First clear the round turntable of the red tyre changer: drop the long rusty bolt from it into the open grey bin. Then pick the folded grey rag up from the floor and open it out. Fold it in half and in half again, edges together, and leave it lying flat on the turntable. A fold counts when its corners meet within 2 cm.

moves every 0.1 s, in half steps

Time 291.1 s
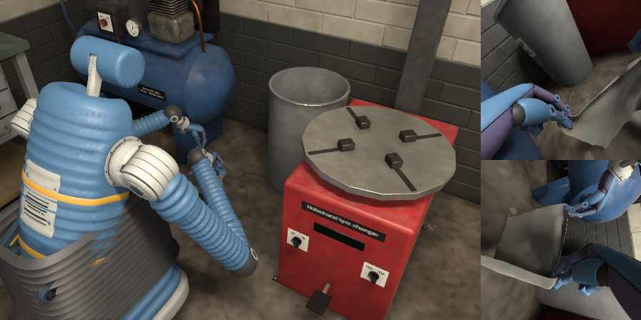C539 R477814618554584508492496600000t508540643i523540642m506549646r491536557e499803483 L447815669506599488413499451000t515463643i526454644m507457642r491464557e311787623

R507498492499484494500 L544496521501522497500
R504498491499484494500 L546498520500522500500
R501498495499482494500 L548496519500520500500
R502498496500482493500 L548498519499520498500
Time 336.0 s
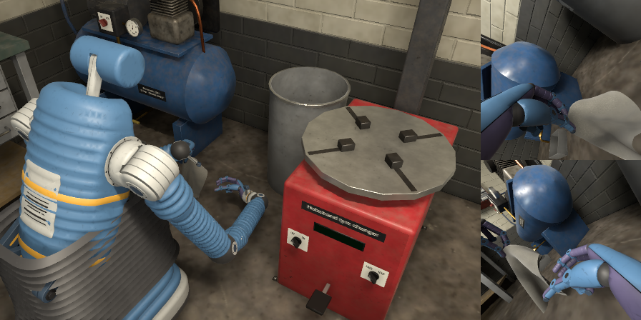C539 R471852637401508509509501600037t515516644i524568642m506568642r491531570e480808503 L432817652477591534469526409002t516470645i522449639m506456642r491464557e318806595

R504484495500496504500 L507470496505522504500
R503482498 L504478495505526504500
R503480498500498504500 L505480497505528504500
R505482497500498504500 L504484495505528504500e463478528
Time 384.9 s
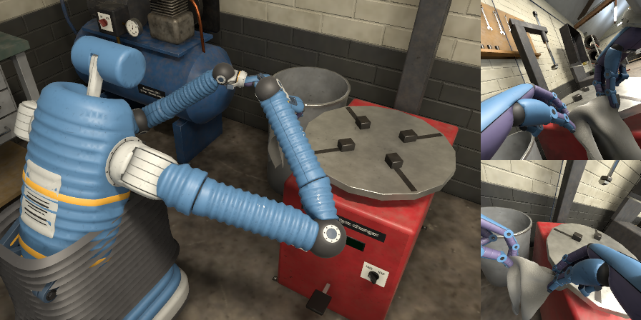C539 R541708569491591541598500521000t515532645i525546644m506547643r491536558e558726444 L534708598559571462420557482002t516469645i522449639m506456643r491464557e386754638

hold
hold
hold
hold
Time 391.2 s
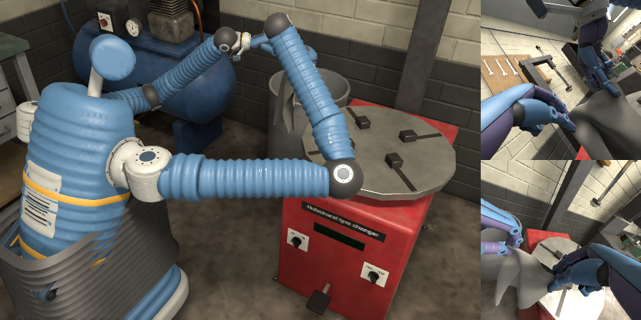C539 R549665569495598519598500521000t515532645i525546644m506547643r491536558e565681457 L542663598574567490432574496002t516469645i522449639m506456643r491464557e403725642

R509426504493500497500e494430510 L508426497514496490500e511470500
R509434504493500497500e492428505 L507432498514496492500e519452501
R511446504493500497500e490438505 L509446499511496494500
R510446502493500497500e490444503 L507444498511496494500
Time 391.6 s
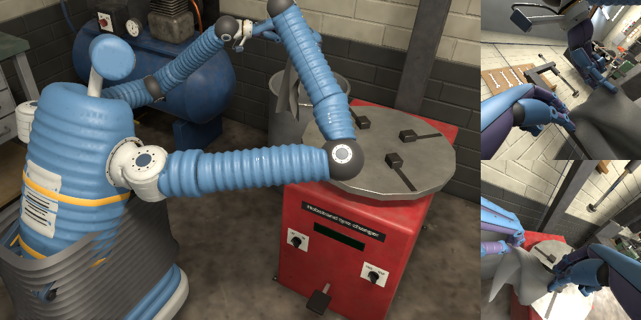C539 R552652570497599513598500521000t515532645i525546644m506547643r491536558e563666459 L545650598577564499436577502002t516469645i522449639m506456643r491464557e406715642

R505456498494500498500e490454498 L505456498508498495500
R503468499e493468497 L503468499506498496500
R502486501e496490499 L501488503
Rm499479487
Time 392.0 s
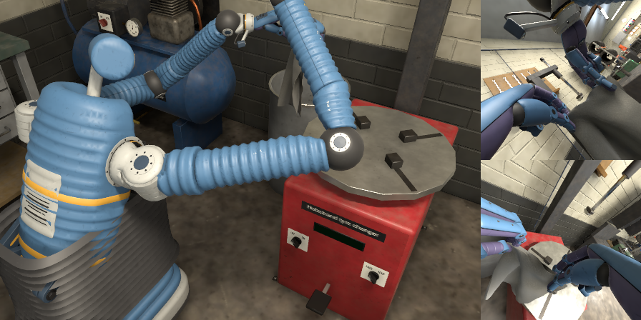C539 R554646570498599510598500521000t515532645i525546644m506547643r491536558e562658459 L546643598579561502438579504002t516469645i522449639m506456643r491464557e408710642

R495494496
hold
hold
hold
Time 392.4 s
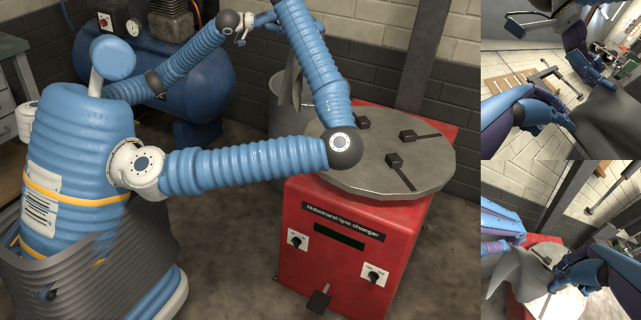C539 R553645569498599511598500521000t515532645i525546644m505547643r491536558e562658459 L546643598579561502439579504002t516469645i522449639m506456643r491464557e408710642

hold
R498496499
hold
hold
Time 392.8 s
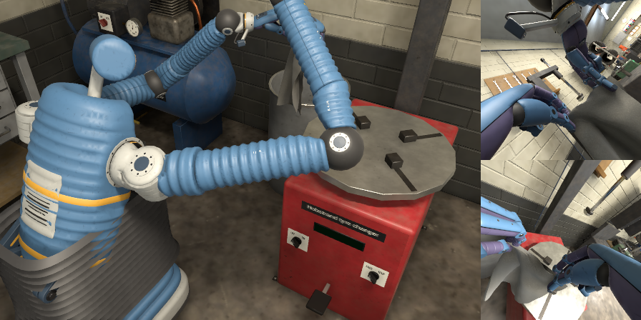C539 R554646570498599511598500521000t515532645i525546644m505547643r491536558e562659459 L546643598579561502439579504002t516469645i522449639m506456643r491464557e408710642

hold
hold
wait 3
R499496497498500499500 L500498500503500497500
R501496498e498492493 L503498499504502495500
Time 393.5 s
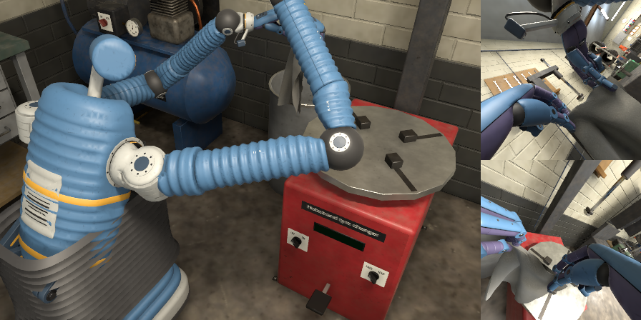C539 R554646569498599510598500521000t515532645i525546644m505547643r491536558e562659459 L546643598579561503439579505002t516469645i522449639m506456643r491464557e408710642

R503496497e496488488 L503500497505504493500
R505492493e495488485 L502496494508504490500
R507498494 L505506498509504488500
R508494495498500499500 L507504498509506486500
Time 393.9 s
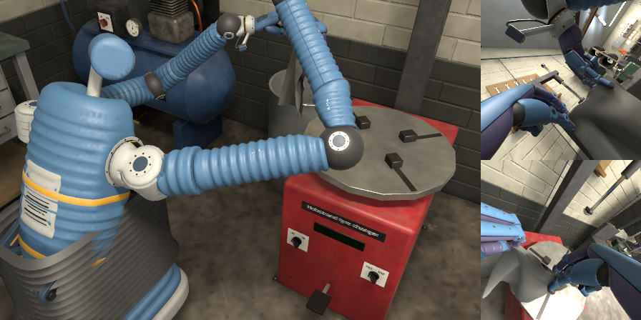C539 R555646569498600509598500521000t515532645i525546644m505547643r491536558e561657456 L548644598583556503444582510002t516469645i522449639m506456643r491464557e408713642

R509490493 L506500496511506487500
R509492493 L507502494512506485500
R511496494498500499500 L508504495510506485500
R511496494 L510506495510506485500
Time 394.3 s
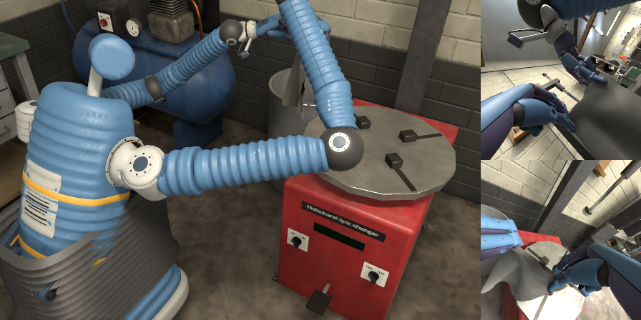C539 R558645568498600508598500521000t514532645i525546644m505547643r491536558e561657456 L550645597588547504453586519002t517469645i522448639m506456643r491464557e407716641

R509494493 L510502495511506487500
R507494492 L510502495511506487500
R507494494498500499500 L508502497509506486500t502458490
R507494494 L505504498509506488500
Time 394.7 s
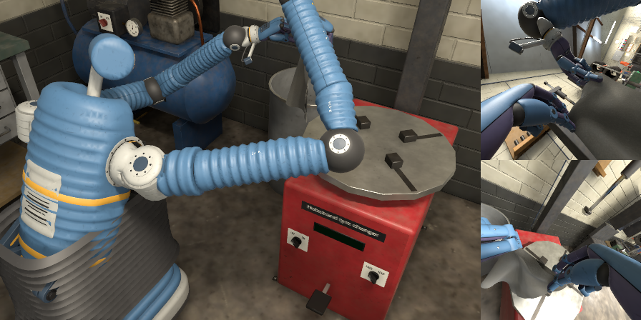C539 R560645566498600507598500521000t514532645i525546644m505547643r491536558e561657455 L553646596592539503462588528002t517468644i522448639m507455643r491464557e406718642

R504494495 L503500497507504492500
R502494494 L501496496505502493500t502457491i499512495
R501494496 L501496496
L500496500
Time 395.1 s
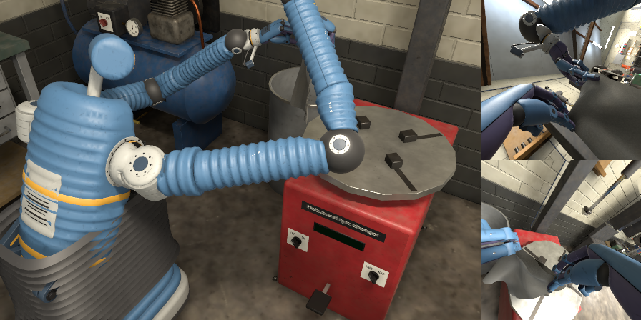C539 R561645566498600507598500521000t514532645i525546644m505547643r491536558e561657455 L554647595594534502467589532001t517468645i523448640m507455643r491464557e405719642

Lt502457490
hold
hold
R496496499
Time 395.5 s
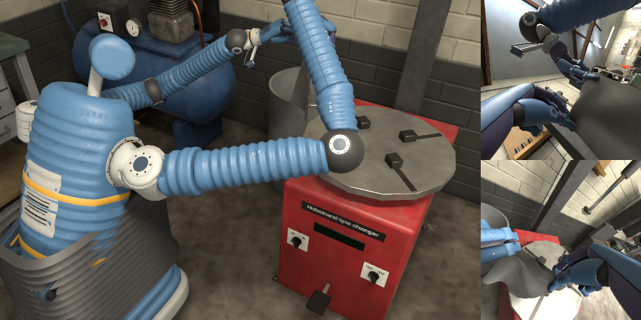C539 R562645566498600507598500521000t514532645i525546644m505547643r491536558e561657455 L554646595594534502467589532001t517467645i523448640m507455644r491464557e405719642

hold
hold
hold
hold
R507496498 L507496498
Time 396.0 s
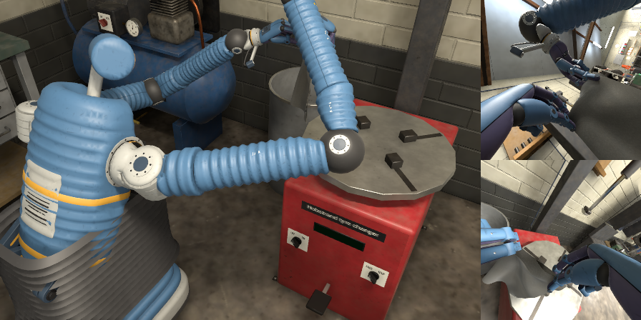C539 R561645566498600507598500521000t514532645i525546644m505547643r491536558e561657455 L554646595594534502467589532001t517467645i523448640m507455644r491464557e405719642

R517494496 L520496499
R530494494 L532496495
R540494496e499502491 L538496495e517468494
R551492496 L548498497e515448501
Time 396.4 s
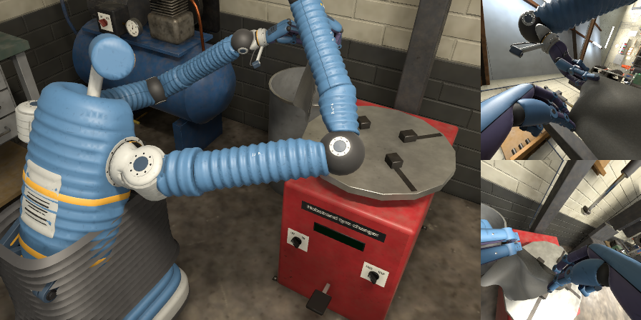C539 R568645565498600507598500521000t514532645i525546644m505547643r491536558e561658453 L561646595594534502467589531001t517467645i523448640m507455644r491464557e409716640

R556488494 L555496497e517436500
R562490496 L559500497e524436494
R563492496 L562498496e526436488
R562494494 L562498496e531440482
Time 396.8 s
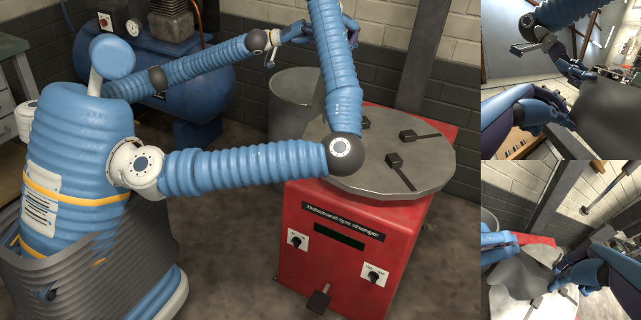C539 R581644565498600507598501521000t514532645i525546644m505547643r491536558e561659453 L574647594594534502467589532001t517467645i523448640m507455644r491464557e413702639

R560494493 L562498496e533448474
R557494492 L562502496e537456471
R553494495 L558504499e536464469
R548496497 L551506502
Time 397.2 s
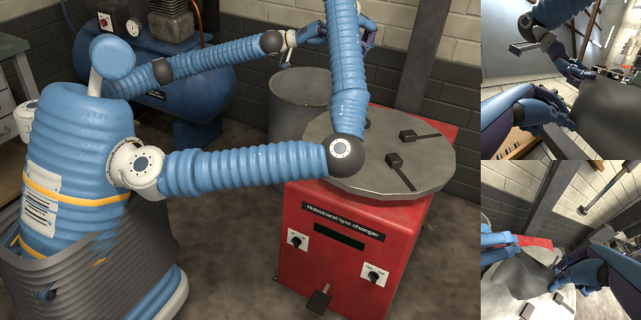C539 R594644564498600507598501521000t514532645i525546644m505547643r491536558e561660453 L587648593594534502467589532001t517467645i523448640m507455644r491464557e420692634

R543492499 L544498504
R539494500 L537500504i497513494
R536498501 L536502507
R533500502 L534502507
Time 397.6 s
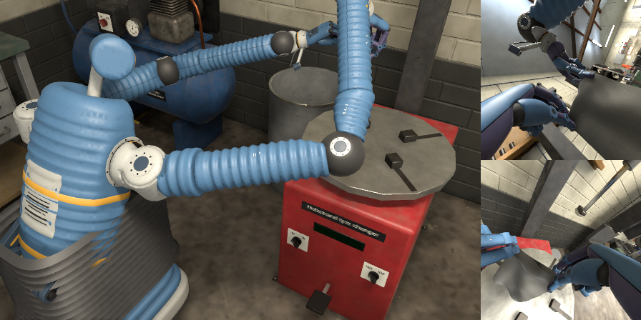C539 R603644564498600507598501521000t514532645i525546644m505547643r491536558e561660454 L596649594594534502467589532001t517467645i522447640m507455644r491464557e426688628

R534498500 L532500506
R534500500 L532502506
R534500500 L534502507
R533500502 L531504508
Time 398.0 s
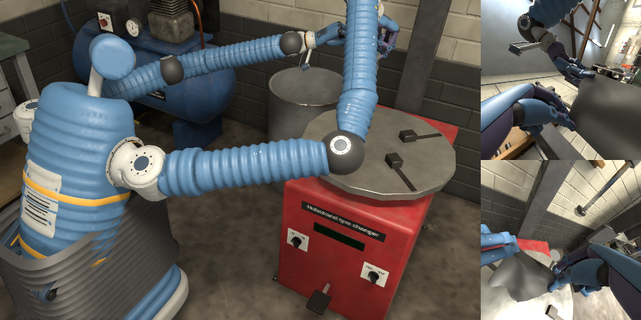C539 R610645565498600507598500521000t514532645i525546644m505547643r491536558e562660456 L603649595594534502467589532001t517467645i522447640m507455644r491464557e431685623

R531498503e501496509 L529502507
R526498504e500496506 L525502507
R523498502 L521500506
R516498502 L515502506
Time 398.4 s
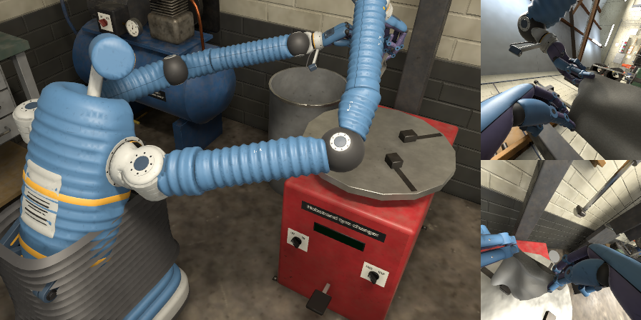C539 R617646566498600507598500521000t514532645i525546644m505547643r491536558e562659458 L609650596594534502467589532001t517467645i522447640m507455644r491464557e435682617

R512496502 L511500504
R504494500
hold
L497498501
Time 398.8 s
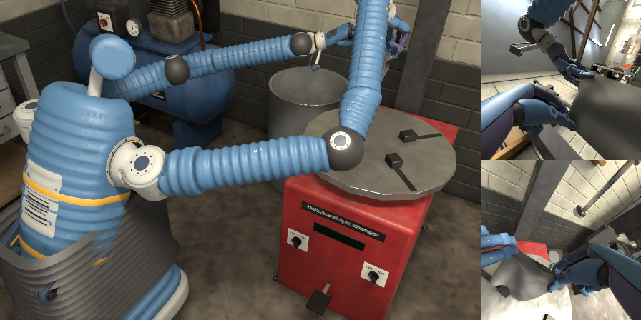C539 R619646566498600507598500521000t514532645i525546644m505547643r491536558e562659458 L611651596594534502467589532001t517467645i522447640m507455644r491464557e436682616

hold
hold
hold
hold
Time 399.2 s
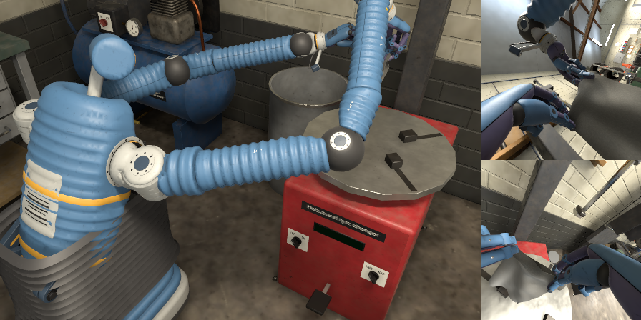C539 R619646566498600507598500521000t514532645i525546644m505547643r491536558e562659458 L611651596594534502467589532001t517467645i522447640m507455644r491464557e436682615

hold
hold
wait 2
R496496499 L497500501
R497500497 L497504501
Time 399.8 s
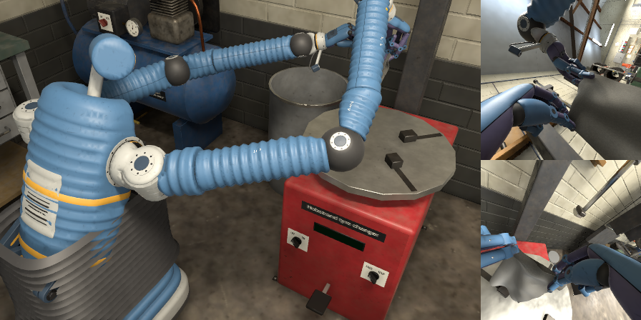C539 R619646566498600507598500521000t514532645i525546644m505547643r491536558e562659458 L611651596594534502467589532001t517467645i522447640m507455644r491464557e436682615

R495506496 L496508499
R495508496 L496510499
R495510496 L494512500
R493510495 L493512497
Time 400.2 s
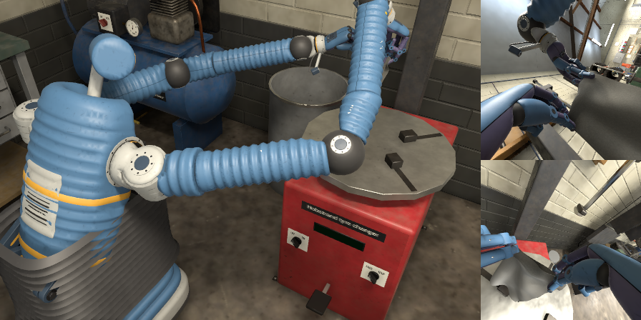C539 R618649565498600507598500521000t514532645i525546644m505547643r491536558e562661457 L611654595594534502467589532001t517467645i522447640m507455644r491464557e436684616

R491512495 L493512497
R488510493 L489512496
R483510494 L484514496
R481510495 L481514495
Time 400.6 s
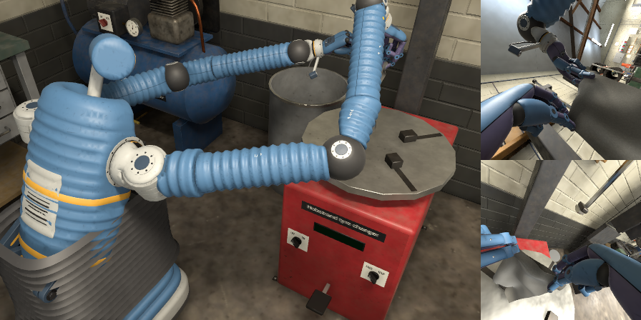C539 R616653564499600507598500521000t514532645i525546644m505547643r491536558e562663454 L609657594594534502467589532001t517467645i522447640m507455644r491464557e435689617

R481510493 L481512495
R479508492 L479512492
R479508492 L477510493
R479508494 L476510495
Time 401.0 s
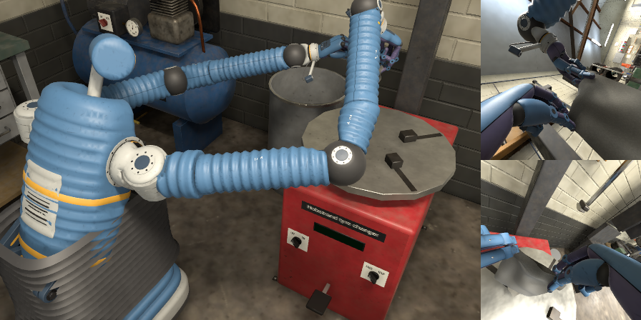C539 R613656563499600507598500521000t514532645i525546644m505547643r491536558e562665451 L605660592594534502467589532001t517467645i522447640m507455644r491464557e433695620

R476508495 L476512495
R476508495 L474512494
R475508493 L474512496
R474508494 L474512496
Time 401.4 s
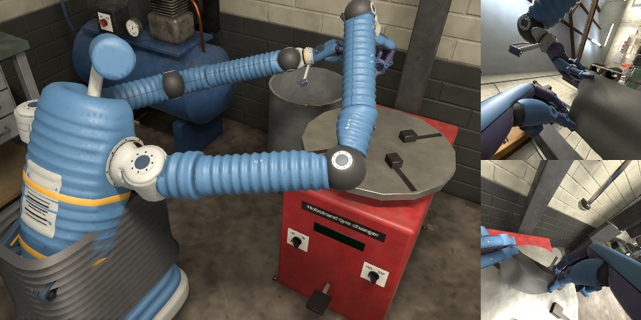C539 R608658562499600507598500521000t514532645i525546644m505547643r491536558e562667449 L601663591594534503467589532001t517467645i522447640m507455644r491464557e430701623

R474510494 L474510496
R474510496e497502486 L472512496
R474510494 L471512493e483516517
R472508494 L472512494e483510517
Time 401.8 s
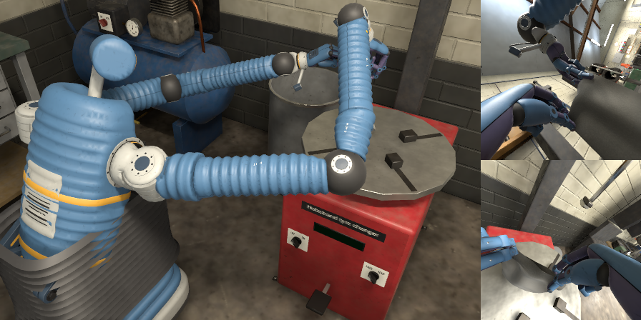C539 R604662561499600507598500521000t514532645i525546644m505547643r491536558e561667445 L596667591594534503467589531001t517467645i522447640m507455644r491464557e427707626

R473506492 L474504494e485508511
R472516494 L475516493
R474518496 L476516495
R474512496 L474514496
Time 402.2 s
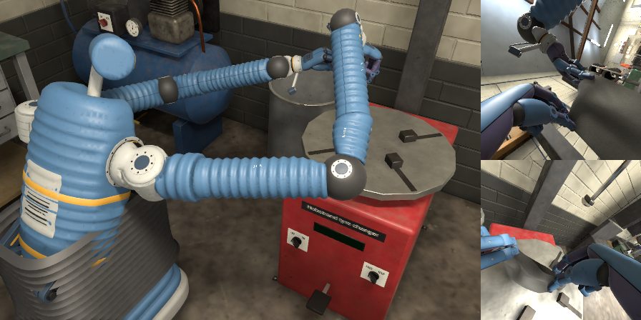C539 R598665560499600507598500521000t514532645i525546644m505547643r491536558e561669442 L591670589594534503467589531001t517467645i522447640m507455644r491464557e423710629

R474510494 L474516496e484512515
R474514494 L474518494e483508517
R474518494 L475518497e484508515
R474518494 L478520496e485512511
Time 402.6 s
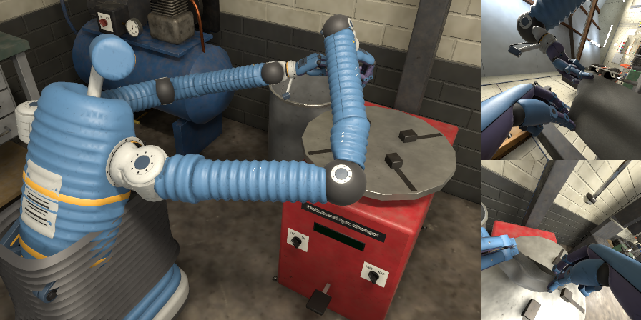C539 R594669559499600507598500521000t514532645i525546644m505547643r491536558e561671440 L586675588594534503467589531001t517467645i522447640m507455644r491464557e419713632

R474516494 L478516496e485510511
R476514495 L478516496e486510510
R479512494 L480512497
R482506495 L484506496
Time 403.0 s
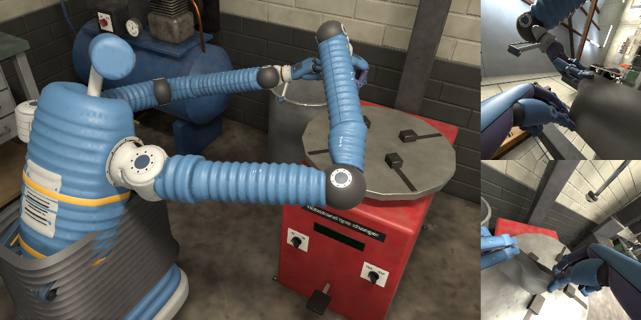C539 R589673558499600507598500521000t514532645i525546644m505547643r491536558e560672437 L582678587594534503467589532001t517467645i522447640m507455644r491464557e415715635

R488504498 L488504498
L493502502
hold
hold
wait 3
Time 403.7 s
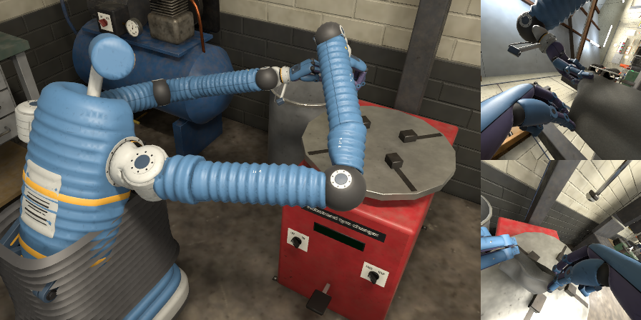C539 R589674558498600507598500521000t514532645i525546644m505547643r491536558e560672436 L581679587594534502467589532001t517467645i522447640m507455644r491464557e414716635

hold
R493498497 L494500498e498488506
R489504496 L489504496501500503500e494484510
R485508494499500502500 L484508496500500504500e491484514
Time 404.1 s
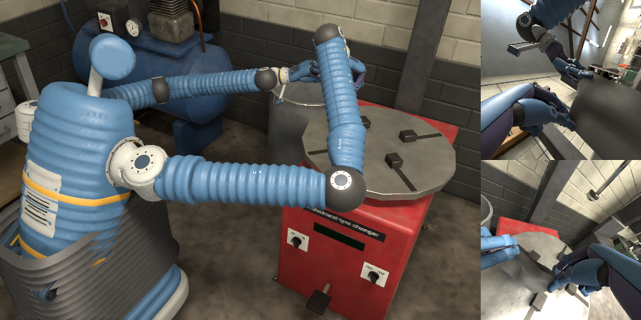C539 R587675558498600507598500521000t514532645i525546644m505547643r491536558e560673436 L580680587594535502466588532001t517467645i522447640m507455644r491464557e413714637

R482512495 L482514497498500506500e488488515
R481516495499500502500 L477516498498500506500
R477520493 L475518497500500506500
R475522493499500502500 L474520494500500506500
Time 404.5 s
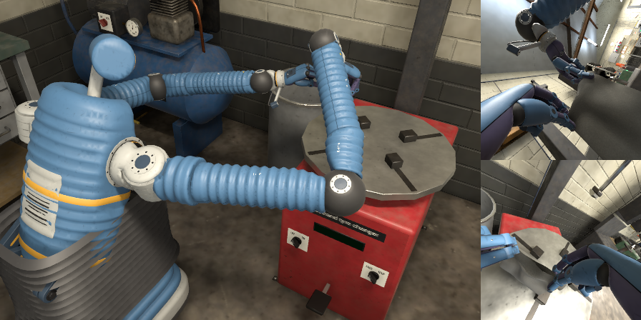C539 R583680557497600506598502521000t514532645i525546644m505547643r491536558e560674434 L576685586592539502462587531001t517467645i522447640m507455644r491464557e410712640

R473522492499500504500 L472520494499500508500
R472520494 L472520496499500508500
R472516494501500503500t504544489 L474518496499500508500
R476516495501500503500 L476518495500500506500
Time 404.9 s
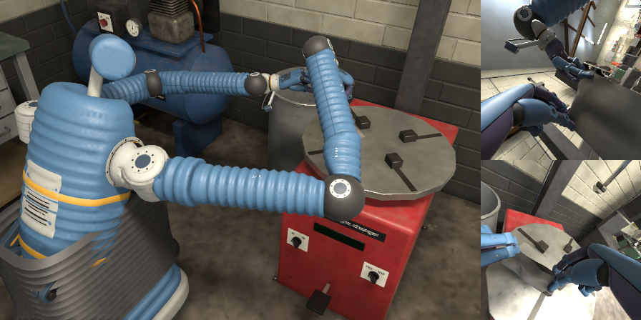C539 R578685555495600506598504521000t514532644i525546644m505547643r491536558e559676432 L571690585590544502458586530001t517467645i522447640m507455644r491464557e406710644

R480516497 L482514497500500506500
R484512498499500502500t504545489 L486510497498500506500
R486504497i492478488 L488504498499500504500
hold
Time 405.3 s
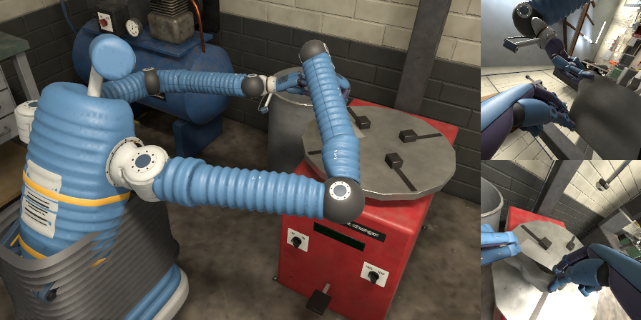C539 R575688555494600505598505521000t514532644i524546644m505546643r491536558e559677431 L568693584588547501455585529001t517467645i522447640m507455644r491464557e404709645

hold
R498496499
hold
hold
hold
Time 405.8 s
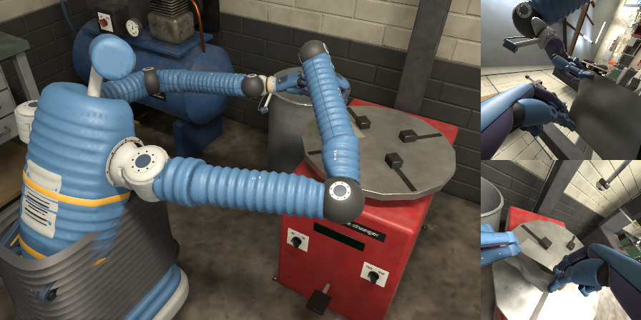C539 R575688555494600505598505521000t514532644i524546644m505546643r491536558e559677431 L568693584588547501455584529001t517467645i522447640m507455644r491464557e403709646

R498498499499500502500 L496498500499500502500
R498500499 L494502500500498504500
R499506502500498504500 L494506498499498508500
R503512503499496508500 L496512499498496512500
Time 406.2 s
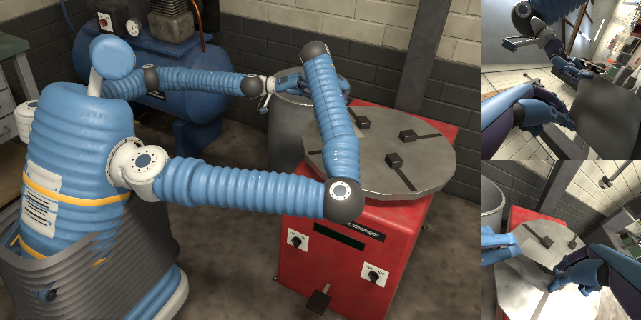C539 R575689555491599505597508522000t514532644i524546644m505546643r491536558e559678431 L568694584586550502451583528001t517467645i522447640m507455644r491464557e403706646

R507518503498496512500i493478487 L497514501496496516500e502436505
R510522506498496512500 L499516502497496520500e503420503
R517520506497496514500 L502512505495496524500e507406498
R522520509496496516500i492479488 L509514505494496526500
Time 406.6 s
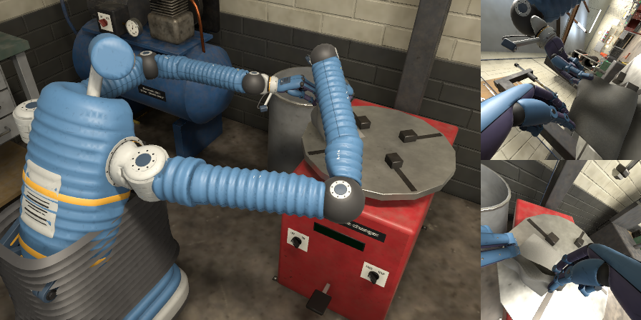C539 R578695557481598502595518525000t514532644i525545643m505547643r491536558e559678432 L568699585578562502439576523001t517467645i522447640m506455644r491464557e404691647

R527520508496496516500 L516514508494496528500
R529516509496496516500 L519510507494496528500
R529510509496498516500i492478488 L521506508494496526500
R528510511496498516500 L521506512493498523500
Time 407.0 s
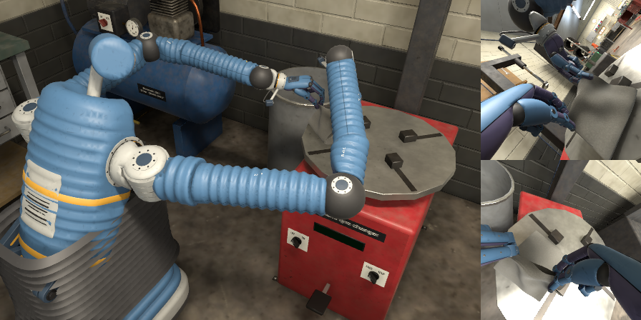C539 R584699559469595498592530526000t514533644i525546644m505547643r491536558e560678436 L572703586565576500425564518001t517467645i522447640m506455644r491464557e408669642

R530512511497498514500 L522506510493498523500e531394448
R530512511497498514500e506498524 L522504509495498524500e532402439
R527510508498498512500 L523506507496498522500e536410433
R525506507498500512500m499478486 L522504509495498519500e538410423
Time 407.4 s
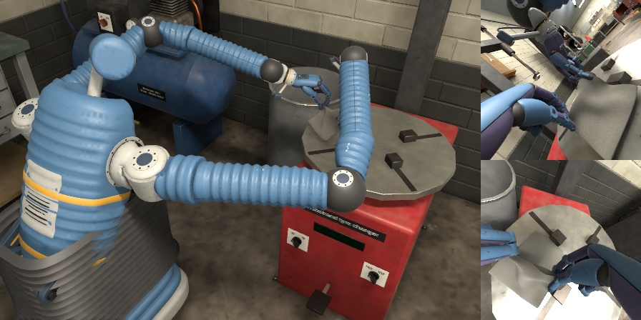C539 R590702561460592495588540527000t514533644i525546644m505547643r491536558e562678440 L577706588553585497416552515001t517467645i522447640m506455644r491464557e414650631

R521514506496500509500 L519512507495498519500e539432427
R518514509497500507500 L517510506496498516500e535452436
R516506508499500508500 L518498505498498510500e531474452
R519512505499500508500 L520504503498498512500
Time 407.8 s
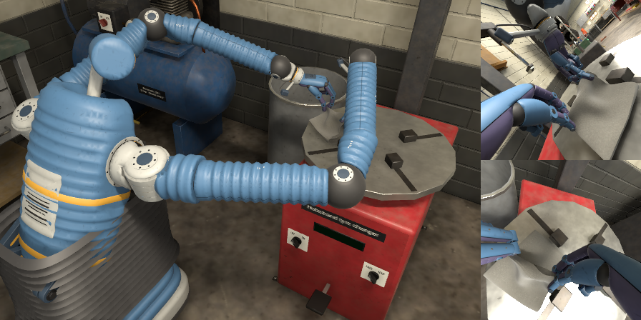C539 R594705563454588493585547525000t514532644i525545644m506547643r491536558e563678444 L581708590544590495411544512001t517467645i522447640m506455644r491464557e420638619

R526518506496500509500 L525510507497500514500e528596521
R525522507496500509500 L523518507494500515500e531606520
R522518509497500507500 L521512506495500513500e530588505
R518510505500500506500t505545489 L516502504498500510500e527566496
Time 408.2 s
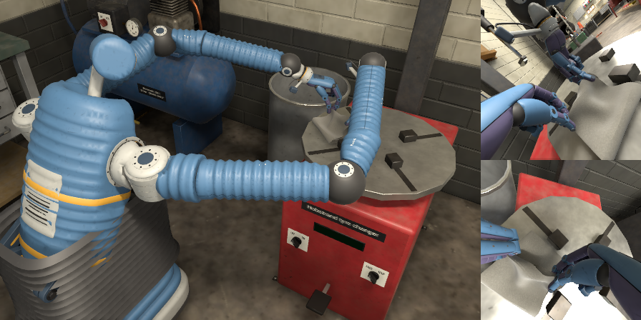C539 R599709564448585491582552525000t513533644i525545644m506547643r491536558e564679449 L586711591534594492407535511001t517467645i522447640m506455644r491464557e425655622

R516518504500500506500 L511514504498500510500e526564493
R516518504498500506500 L515512506497500507500e527554487
R515512501499500504500 L514510503498500506500e525548484
R512508502499500502500 L510508502498500506500e524544483
